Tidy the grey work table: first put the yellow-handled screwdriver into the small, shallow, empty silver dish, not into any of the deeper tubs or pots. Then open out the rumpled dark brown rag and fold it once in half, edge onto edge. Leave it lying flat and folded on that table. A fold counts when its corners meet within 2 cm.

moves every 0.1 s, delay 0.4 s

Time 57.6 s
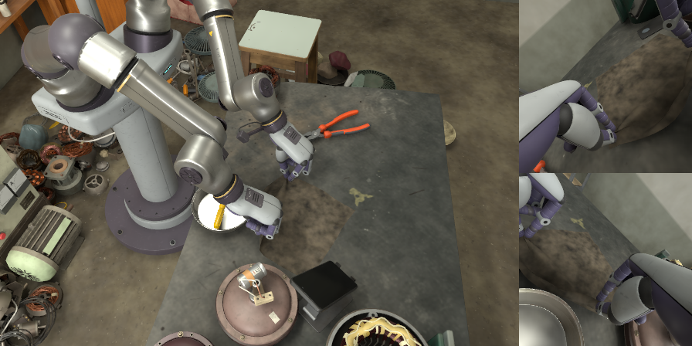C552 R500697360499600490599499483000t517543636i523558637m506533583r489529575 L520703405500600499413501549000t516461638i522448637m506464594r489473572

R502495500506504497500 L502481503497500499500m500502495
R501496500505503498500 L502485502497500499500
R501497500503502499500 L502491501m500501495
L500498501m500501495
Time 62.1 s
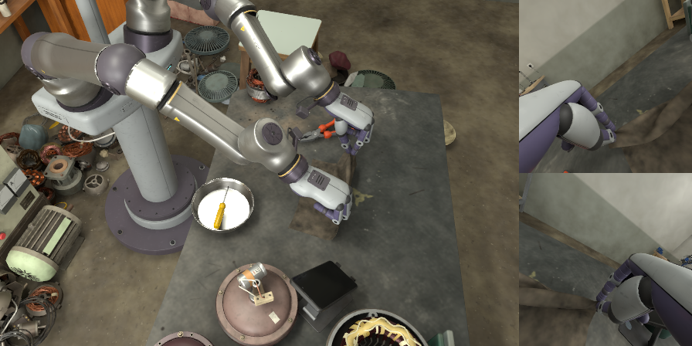C552 R541688364525596489584473453000t517543637i523558638m506533582r489529572 L559686412517598489408520533000t516461638i522447637m505467581r489472570

R478510503505501510500t501507498i500493498r500500499 L483510502504503510500
R479510501506499510500t501508497i500492497m500499499r500500498 L482510503503503509500
R483508504506496509500t501509497i499491496m500499498r500500497 L484507504503501506500
R485508507507495508500t501511497i499490496m500499497 L485506504503500505500
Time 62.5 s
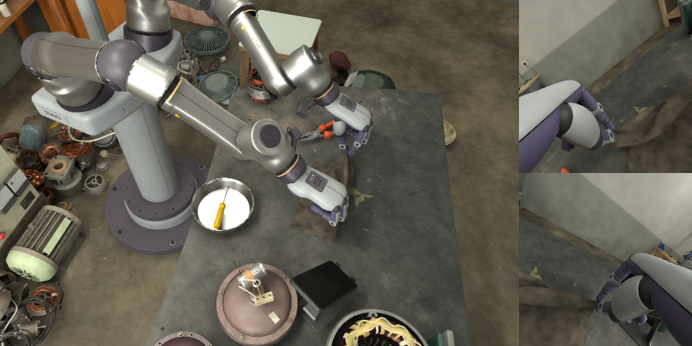C552 R537690364518598492585481450000t517544637i523558638m506533583r489528574 L556688413511599490407513535000t516461638i522448637m506467581r489472570

R484509508506496507500t501512496i499489495r500500498 L483508505502500505500
R481511509504498507500t501512496m500499497 L480510508502500506500
R481510507502500506500t501509497i500492497r500499499 L480511508502500505500
R485511505502500504500t501505498i500495498m500499498 L485511506502500504500
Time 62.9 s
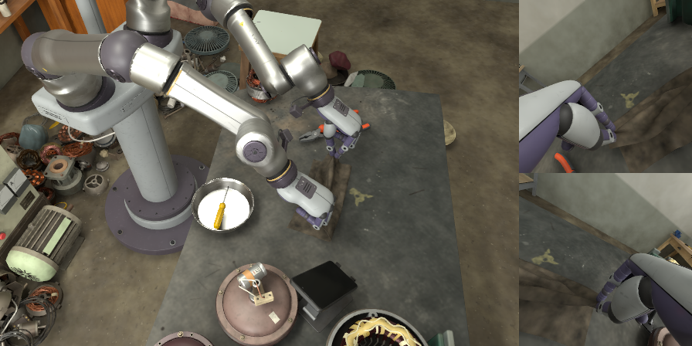C552 R528694366506600503588496453000t517544637i523557638m506533582r489529572 L548692414500600495407502538000t516461638i522448637m505467581r489472570

R493511502501500501500m500499500r500500501 L493511503
R499513499m500500502r500501502 L499513500500500500500
R502513499499500499500r500501503 L503512499499500499500
R504511499499500498500m500500502r500500503 L504512499499500498500
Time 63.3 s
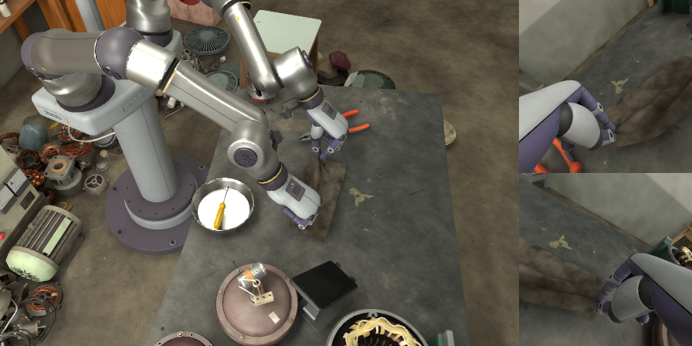C552 R520699369498600507589506454000t517544637i523558638m506533581r489528571 L540696417493600498407494537000t516461638i522448637m505467581r489472570

R503507499m500500502 L502508499
L501503500
R500500500m500500502
hold
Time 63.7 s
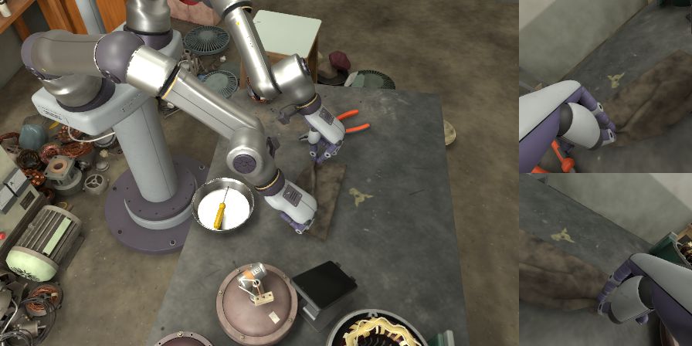C552 R521704369499600507589504454000t517544636i523557638m505533582r489529573 L540702417494600497407496538000t516461638i522448637m506467581r489472570

hold
R503491499499500499500 L503491498
R506481497499500498500 L506481497499500499500
R509476496499500498500 L508476496499500498500
R511476496499500498500 L511476495499500497500
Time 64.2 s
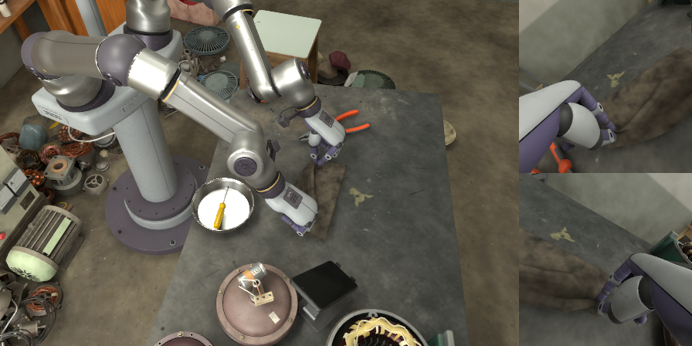C552 R521705369499600507589504454000t517544636i523557638m506533583r489528574 L541703417495600497407496538000t516461638i522448637m506467581r489472570

R514477495498500497500 L515478494499500496500
R518479493497500495500 L518480493498500494500
R521485492497500494500 L521485492496501492500
R522490492496501493500 L524490492495501490500
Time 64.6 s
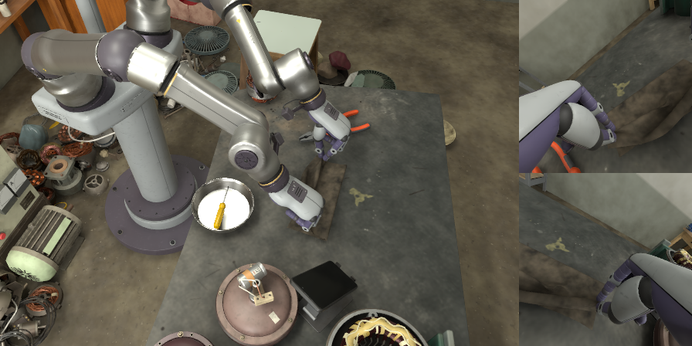C552 R525696367502600505589500454000t517544636i523557638m505533583r489528574 L544693415497600495407499538000t516461638i522448637m505467581r489472570

R521496493496501493500 L522497493495501490500
R517499494497501494500t501506498 L518500494495501491500
R510502496 L511502496
hold
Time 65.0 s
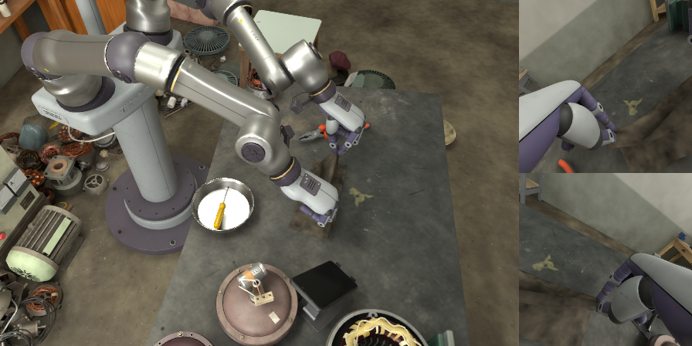C552 R534689364511599500588490454000t517543636i523557638m506533583r489528574 L554686412508599490408512538000t516461638i522447637m505467581r489472570

R501500499
hold
R500500500
hold
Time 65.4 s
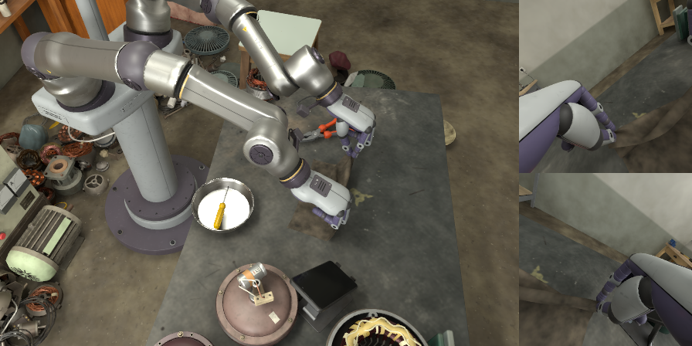C552 R539689362516599497587485454000t517543636i523557638m506533583r489528574 L559686410516598486410520538000t516461638i522447637m506467581r489472570

hold
hold
hold
hold
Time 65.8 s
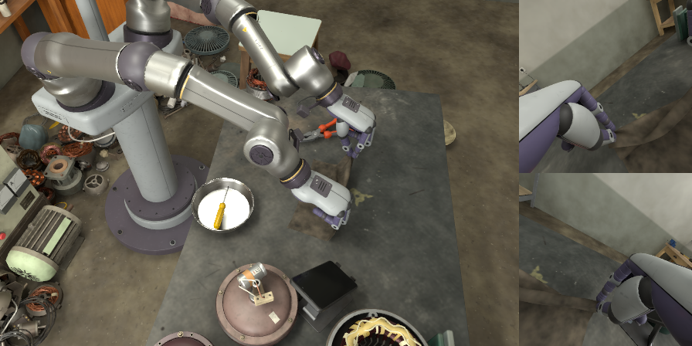C552 R539688362516599497587485454000t517543636i523557638m505533583r489528574 L559686410516598486410520538000t516461638i523447637m506467581r489472570

hold
R503493499499502498500 L503493499499500498500
R505488498498504497500 L506488498498500496500
R504498500499503498500 L505498499
R499513501501502501500 L501512499500501500500
R490515503503501504500 L492515502502502504500
R482510506505501507500 L484510505504501509500
R478509507506501510500 L480508507505501512500
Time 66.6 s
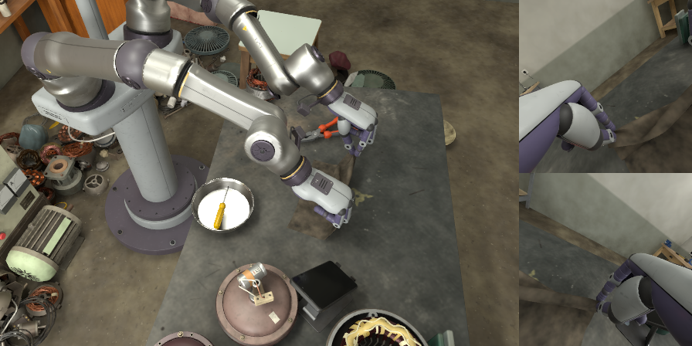C552 R540685361519598495585481451000t517543636i523557638m505533583r489528574 L561683409519597484411524538000t516461638i523447637m505467581r489472570

R478512508506501511500 L478512506505502512500
R480514508506501510500t501508498i500493498m500500501r500500499 L481513507505502510500
R483516506505501509500t501506498i500495498m500500499r500500498 L484515505504502509500
R485516504505501509500t501506499m500499500 L487515505503502508500
